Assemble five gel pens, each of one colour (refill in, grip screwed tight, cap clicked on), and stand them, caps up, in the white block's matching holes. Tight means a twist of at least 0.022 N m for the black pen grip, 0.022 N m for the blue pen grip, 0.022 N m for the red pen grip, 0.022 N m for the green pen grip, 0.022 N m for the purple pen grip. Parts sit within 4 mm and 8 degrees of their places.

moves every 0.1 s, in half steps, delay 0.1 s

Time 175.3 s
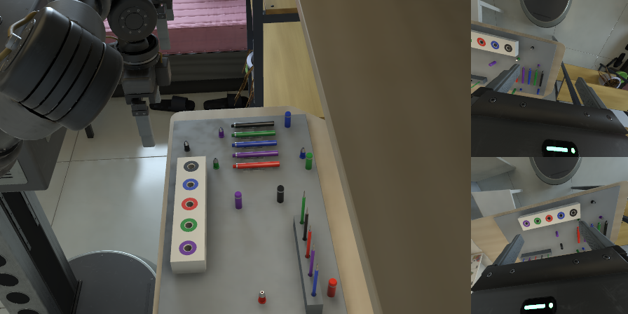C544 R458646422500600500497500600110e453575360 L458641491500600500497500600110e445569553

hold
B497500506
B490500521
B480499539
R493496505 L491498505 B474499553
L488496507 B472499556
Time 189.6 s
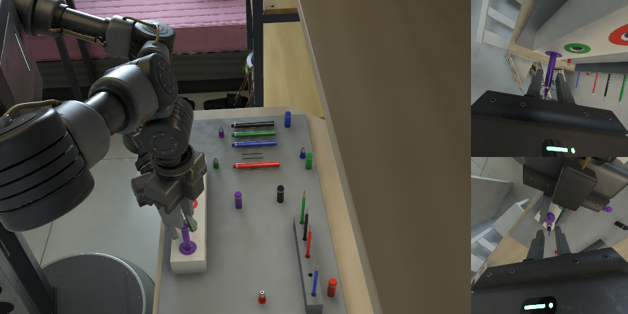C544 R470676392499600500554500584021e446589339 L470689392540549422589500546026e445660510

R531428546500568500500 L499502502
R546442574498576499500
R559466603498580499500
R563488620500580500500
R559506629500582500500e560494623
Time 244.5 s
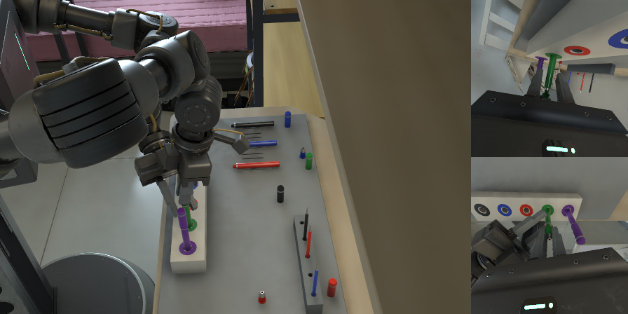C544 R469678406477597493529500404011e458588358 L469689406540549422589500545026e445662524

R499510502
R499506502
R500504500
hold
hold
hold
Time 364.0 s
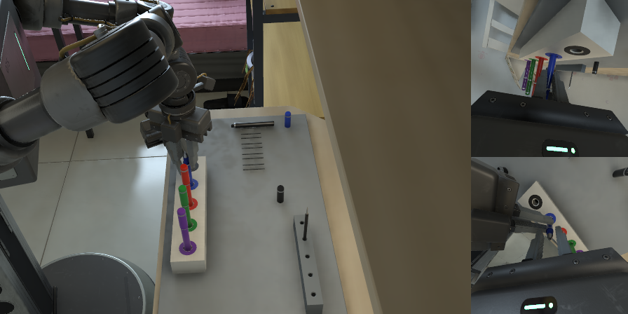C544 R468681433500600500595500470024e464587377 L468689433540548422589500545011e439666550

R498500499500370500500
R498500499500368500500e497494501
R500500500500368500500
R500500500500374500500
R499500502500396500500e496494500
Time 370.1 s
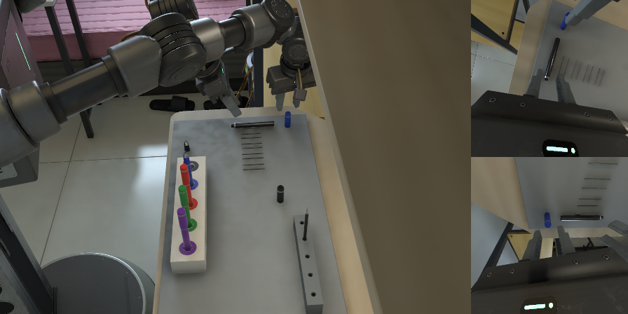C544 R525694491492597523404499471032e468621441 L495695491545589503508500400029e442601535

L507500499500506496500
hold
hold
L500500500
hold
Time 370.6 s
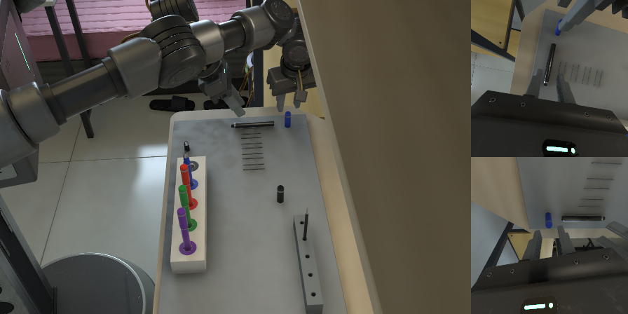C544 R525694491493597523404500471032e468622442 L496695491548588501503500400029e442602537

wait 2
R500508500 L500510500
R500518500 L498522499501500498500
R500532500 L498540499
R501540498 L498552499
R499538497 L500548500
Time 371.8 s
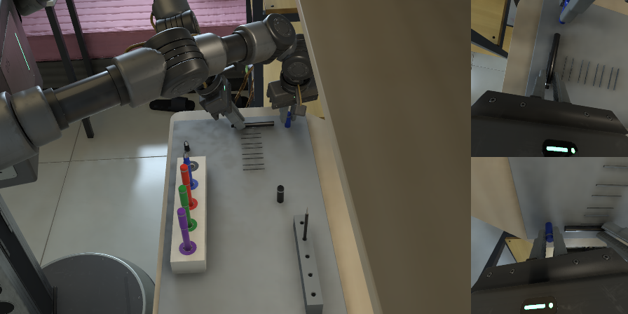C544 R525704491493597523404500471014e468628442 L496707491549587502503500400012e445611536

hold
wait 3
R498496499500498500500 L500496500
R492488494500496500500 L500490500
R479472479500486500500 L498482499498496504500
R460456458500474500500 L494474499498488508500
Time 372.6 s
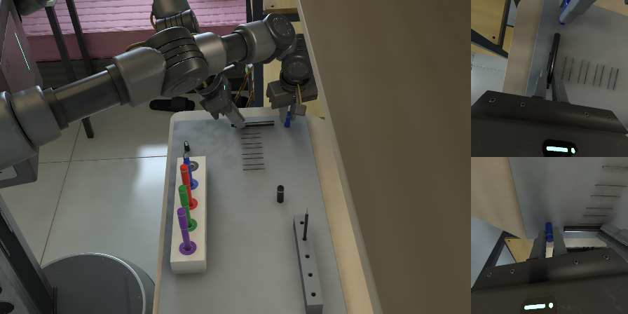C544 R524703491493597523405500470014e469626441 L496706491549587502503500400011e445610537

R437440438500458500500 L481466497497474521500
R419432420499446502500e514396391 L464460496493458532500e493470474
R408428410499438502500e505408386 L446456491488444543500e494472477
R406432406499438502500e495414393 L433454487481434548500e495480488
R405436404499436502500 L427454482474430552500
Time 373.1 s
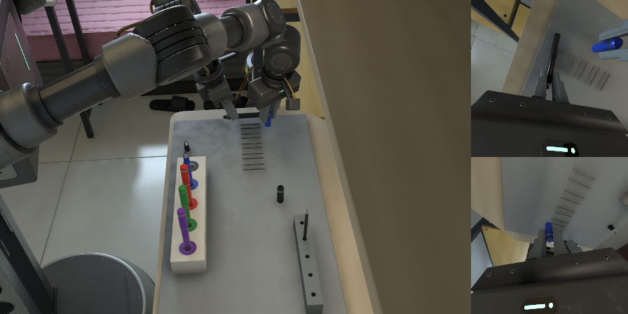C544 R509690476486597519421501439014e472604418 L490698490530595507529498404011e443604533

R405440404499436502500 L425452476469428549500e493492528
R405446404498438504500e472434412 L428454465462428546500e492498547
R402448400498438504500e469442413 L434454454457428541500e492516570
R403452398499438502500 L442458442451430536500e493544590
R407458403499440502500 L451460433447430530500e492572601
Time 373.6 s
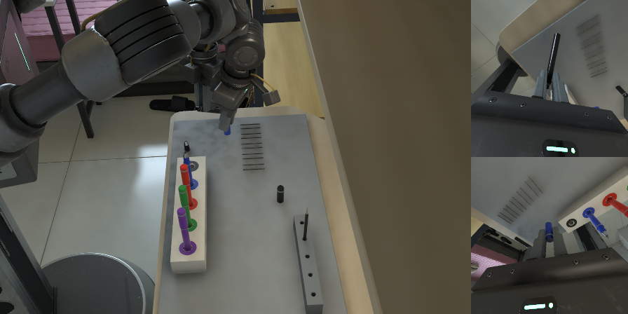C544 R486675452478597510462501407014e466586394 L473687483492599486579498439011e442603541

R419466415496448503500 L460462427445428522500e490598602
R434474434496458503500 L473466420443426516500e487610594
R460484460499474502500 L486474415440428508500e484614577
R481494480499488502500 L501480413439430501500
R495498491499496502500 L511486414441430493500
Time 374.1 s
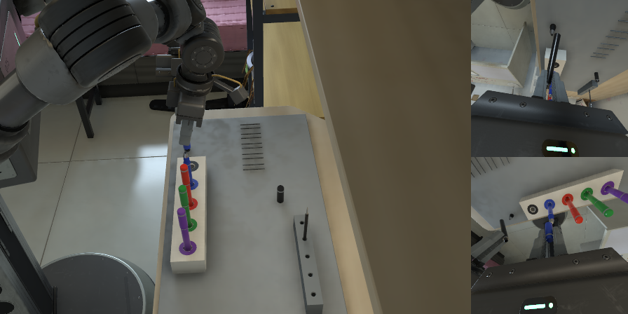C544 R468667434477597500501500400014e457575379 L464678465499580440600498495011e440625563

L518488422446436491500
L517490439458448490500
R498500499 L511492461470464492500
L506496479483480494500
L502500492493492496500
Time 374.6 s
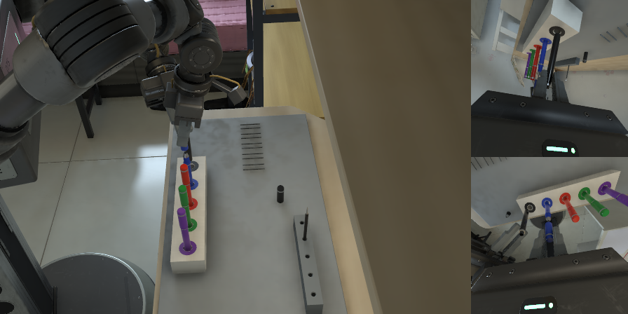C544 R468667433476597499503500400014e457575379 L467676448536552422591500542011e439647564

hold
hold
hold
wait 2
R500504500 L500502500
R502510501 L500504500
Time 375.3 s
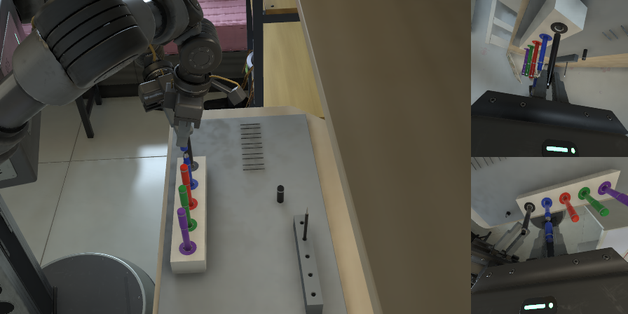C544 R468667433476597499503500400014e457575379 L468676447539549422589500545011e438650564

R502520501e517522497 L500512500
R502530501e528536494 L500520500
R500536500 L500532500
R500538500 L500538500
R500532500 L499540502
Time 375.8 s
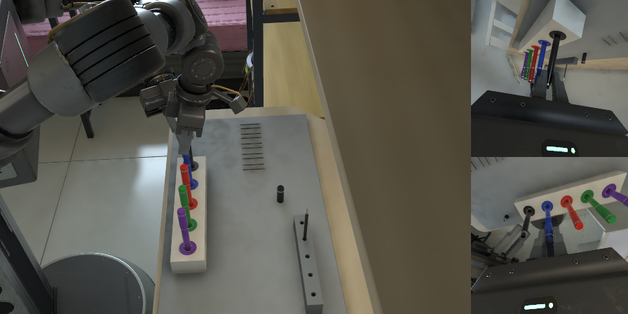C544 R468674433476597499503500400014e461581378 L468681447539549422589500545011e438653564

R500524500 L499536502
R500516500502500501500 L499526502
R498514499 L500516500502500501500
hold
hold
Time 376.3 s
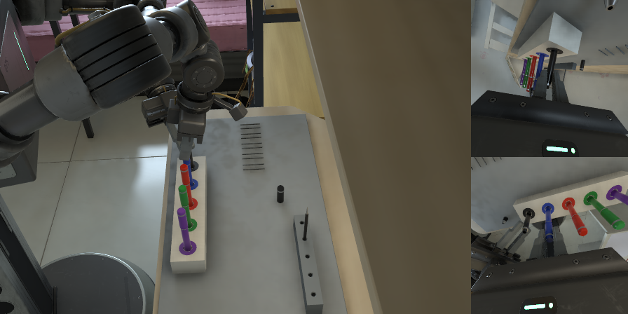C544 R468677434476597500503501400014e463583378 L467687447539549422589500545011e435660564

hold
R501512498 L502502501500500500515
R501508498499500502516
R504506497499498502500
R510502498500494500500
R534494499500480496500
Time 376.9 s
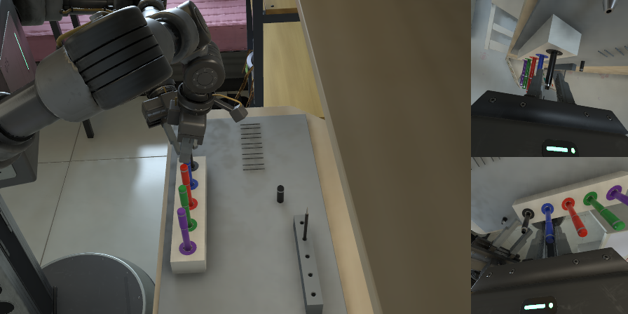C544 R468678433475597499503500400030e463584379 L467688447539549422589500545026e436660564

R562492497502464492500e502494532
R597492492503442490500e510506543 L498498499
R622494483504426488492e514512545
R637494467506414487500e508504542
R637492449506412487500e507508521
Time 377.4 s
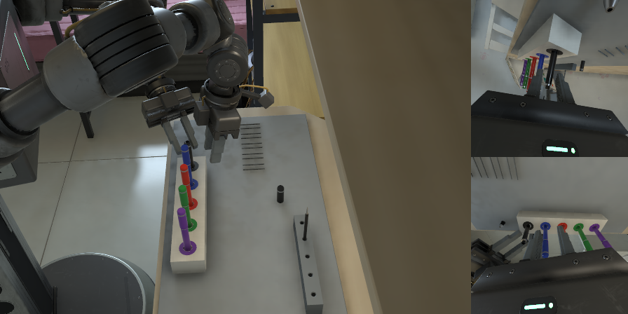C544 R485676432482598494538501408025e465584386 L467687447539549422589500545026e436660564

R628490431509412487500e508514497
R617490417511412487500e509520473
R602492401512412490500e507522450
R589492392512414493500e507526441
R569492396512422495500e504524442 L500500500
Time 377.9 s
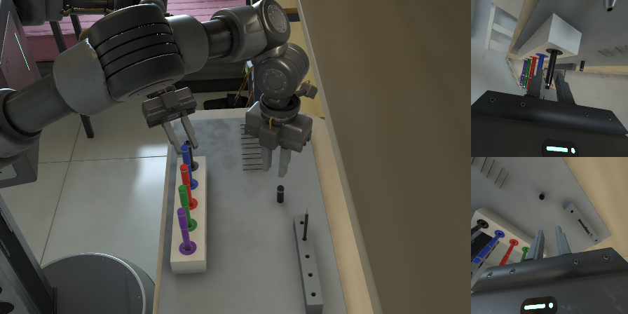C544 R515674415496600494590501457022e467588385 L467687447539549422589500545026e436660564

R547494414509438495500e502520454
R527496444505460498500e499514470
R514498471503478499500
R505498489
hold
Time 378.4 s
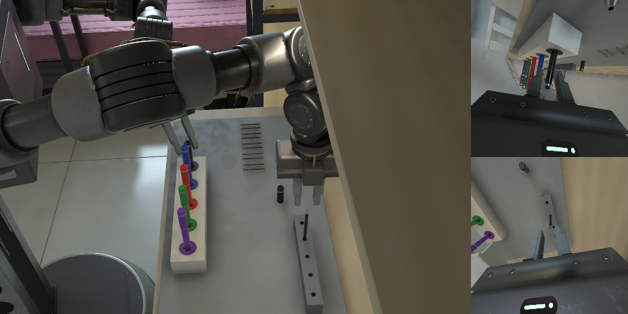C544 R526673397500600500600500502022e467592376 L468687447539549422589500545026e436660564

hold
hold
hold
hold
R499508502
R499518502
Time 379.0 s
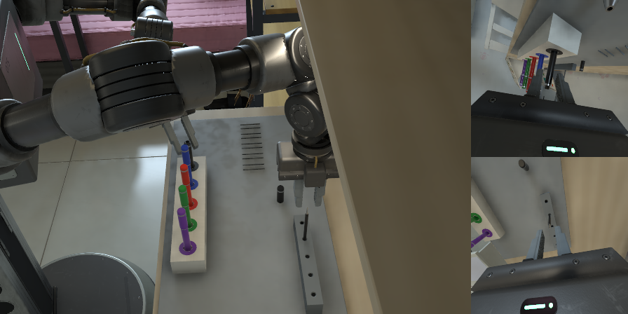C544 R526673396500600500600500503022e467592375 L468687447539549422589500545026e436660564

R499532502
R501540503
R501538503e512534488
R501528503500500500478
R499516502
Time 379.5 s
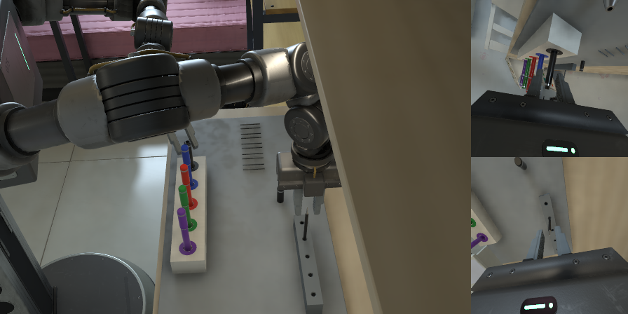C544 R526680397500600500600500503022e469597374 L468687447539549422589500545026e436660564

R498508499
hold
hold
hold
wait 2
R500494500
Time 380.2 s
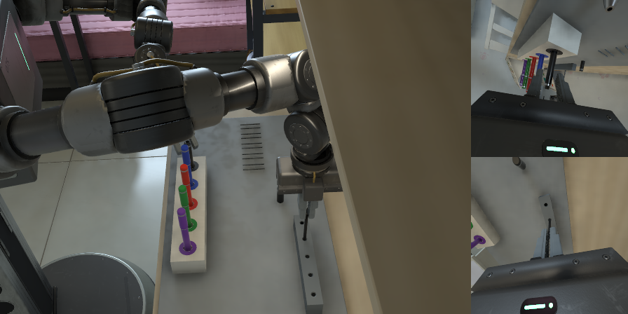C544 R526682397500600500600500503004e470599373 L468687447539549422589500545026e436660564

R500486500
R500470500
R499458502
R499454502
R497460501498498499500
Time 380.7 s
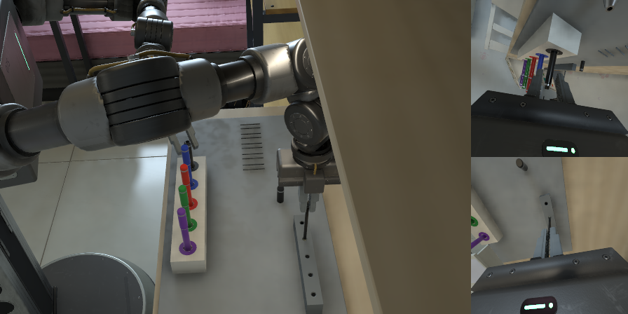C544 R526676397500600500600500503004e469596374 L468687447539549422589500545026e436660564

R489476508500492500500
R476486522500484500500
R449492544500470500500
R424488563500454500500
R407480579500442500500
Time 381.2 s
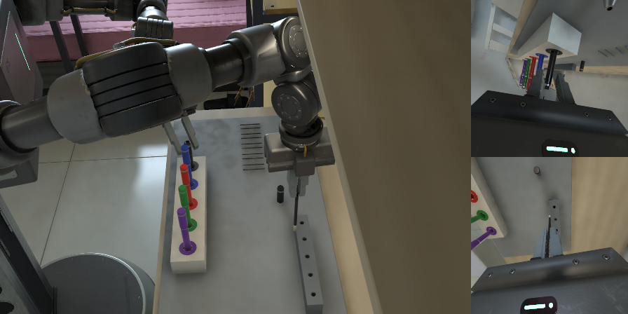C544 R520671403500600500598500517004e466591373 L468687447539549422589500545026e436660564

R397474587502436501500
R392470592501434503500
R392466592501432503500
R394460593501430503500
R395458591501432503500
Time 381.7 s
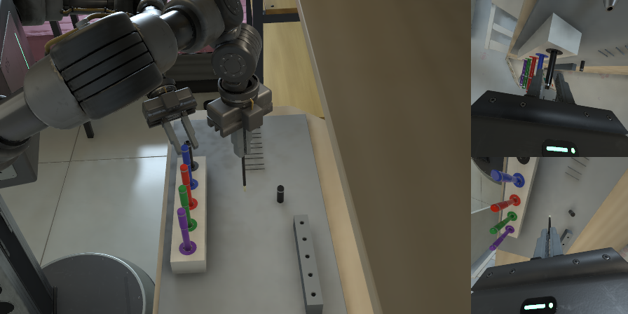C544 R495665424501600500575500566004e461582373 L468687447539549422589500545026e436660564

R395456591499432502500e472450547
R400456584500436500500
R415460572501444503500
R432466556501456503500
R461480534501472503500
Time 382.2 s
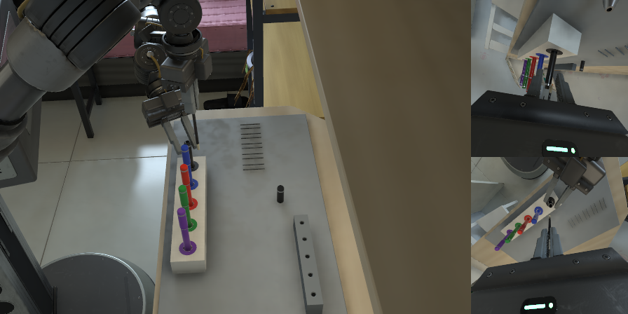C544 R472654444500600500532500595004e455571383 L467687447539549422589500545026e436660564

R480490517
R494496508
R498498504500498500500
hold
hold
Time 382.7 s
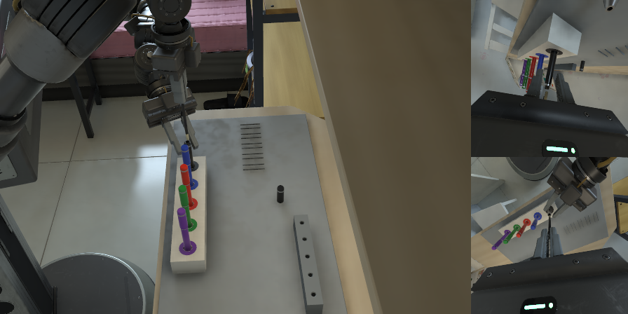C544 R468652447500600500523500597004e453569387 L468687447539549422589500545026e436660564

hold
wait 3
R498502499
R498504499
R498506499
R498508499
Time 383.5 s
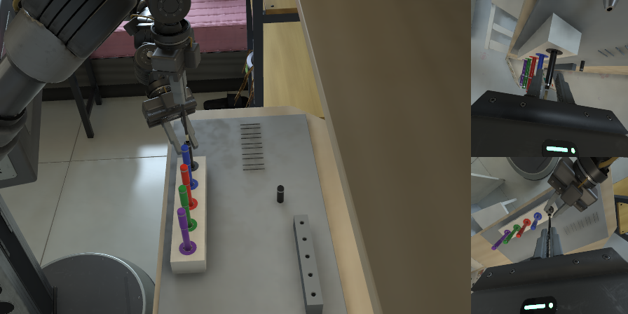C544 R468653447500600500523500597004e453569387 L468687447539549422589500545026e436660564

R500510500
R500510500
R500508500
R498506499
hold
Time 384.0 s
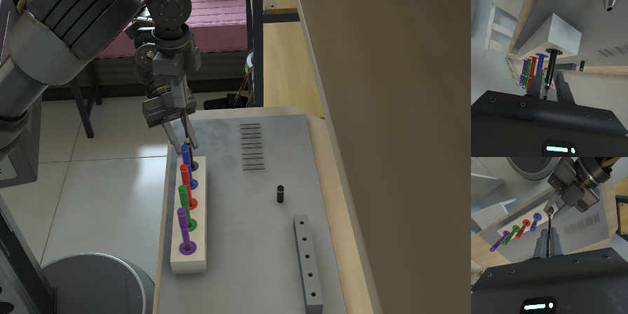C544 R468655447500600500523500597004e454570387 L468687447539549422589500545026e436660564

hold
R500500500
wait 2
R500510500 L495492511
R500522500 L495484524e493480523
R500544500 L506474541e488468539
R500564500 L528470552
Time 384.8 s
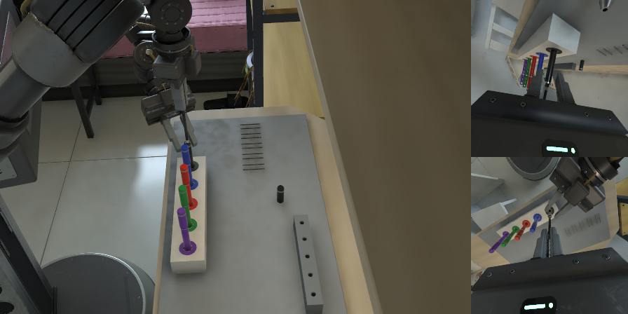C544 R468657447500600500523500597004e455572387 L467686449539549422589500545026e435659566

R500582500 L567470553
R500586500 L602474551
R500574500e529540514 L625476544
R500556500e520528510 L633478541
R500532500 L629478537
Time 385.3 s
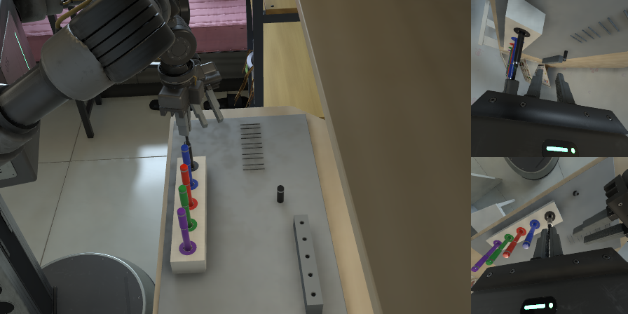C544 R468675447500600500523500597004e463581389 L485679461539549422589500545026e433651572

R498516499 L618478536
L593484528e521472470
L564490519e516478477
L531496509500498500500e508488488
hold
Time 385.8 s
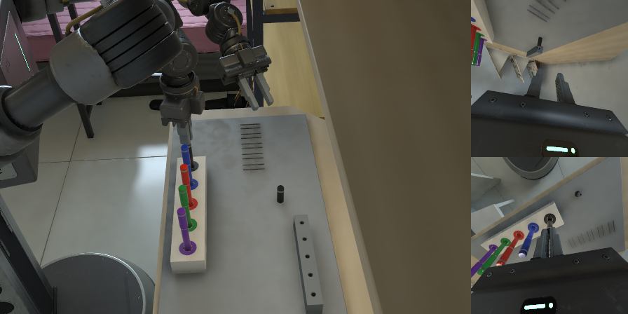C544 R468680447500600500523500597004e465584390 L510675469539549422590500544026e438645566

L502500501
hold
L500500500
R500500500500500500517
hold
hold
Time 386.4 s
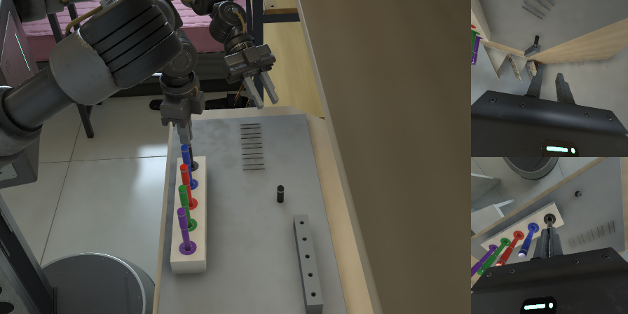C544 R468680447500600500523500597005e465584390 L512675469539549422589500545026e438644565

hold
R495500502
R484502505500498500500
R464506518500492500500
R440514535500486500500
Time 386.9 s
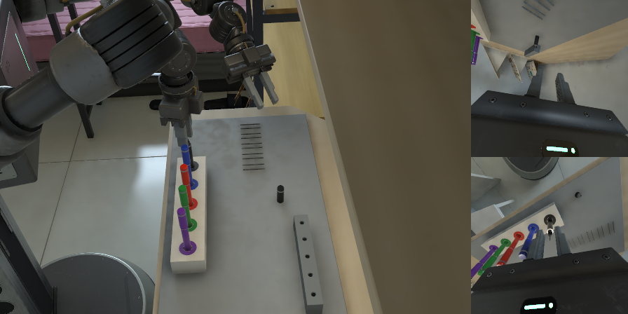C544 R467680447500600500522500598021e465584391 L512675469539549422589500545026e438644565

R439530557500480500508
R457546577500478500500
R491556587500476500500e513538600
R524558583500478500500e510540588
R540546564500482500500
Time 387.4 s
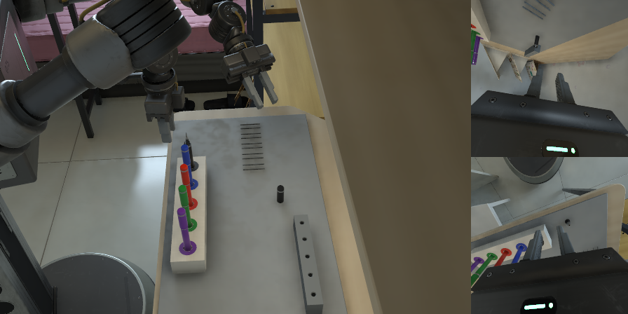C544 R456688462500600500507500600029e467588409 L512675469539549422589500545026e438644565

R536532540503488499500
R522516520503494499500
hold
hold
hold
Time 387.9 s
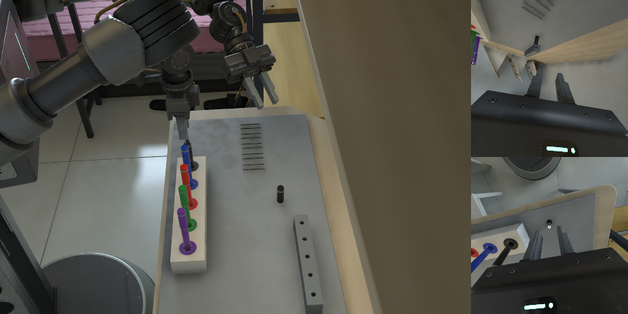C544 R463695471500600500497500600029e468594418 L512675469539549422589500545026e438644565

hold
hold
hold
R501510498
R500522500
R500542500
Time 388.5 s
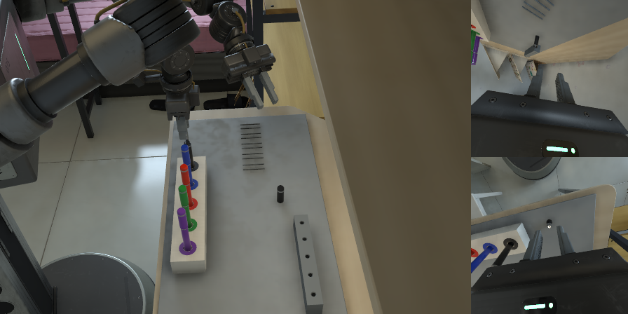C544 R463696471500600500497500600029e468594418 L512675469539549422589500545026e438644565

R500552500498498499500
R501550498
R501536498500500500470
R501520498
R500508500500500500500
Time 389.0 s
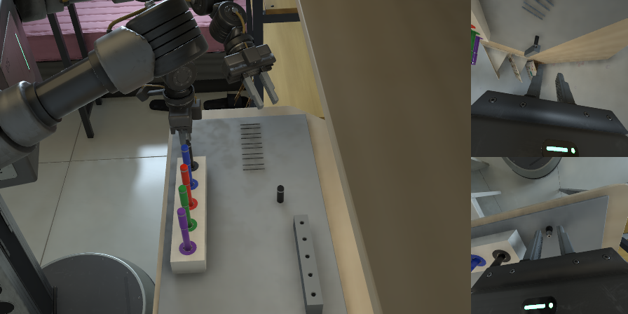C544 R463706471500600500497500600029e471602420 L512675469539549422589500545026e438644565

R500502500
hold
hold
hold
hold
R498494499
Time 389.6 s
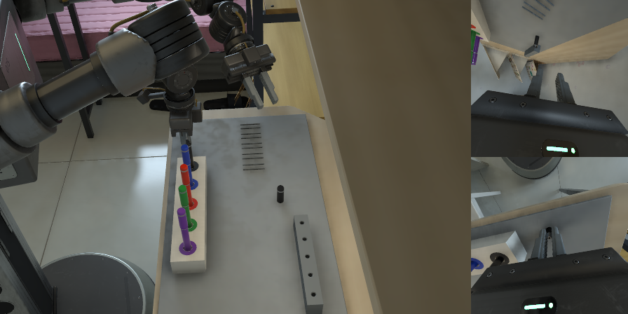C544 R463707471500600500497500600011e471603421 L512675469539549422589500545026e438644565

R499482497
R503456490
R504428482
R506398470 L496500498
R507380459 L488502496
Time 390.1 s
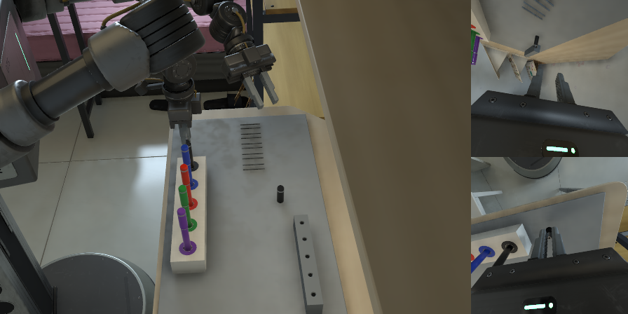C544 R464697469500600500497500600011e470597417 L512675469539549422589500545026e438644565

R511374447e461410421 L465506489
R511382436e458418414 L438512481
R513410428e465440413 L405518471
R515448425 L382522464
R513496437 L368526459
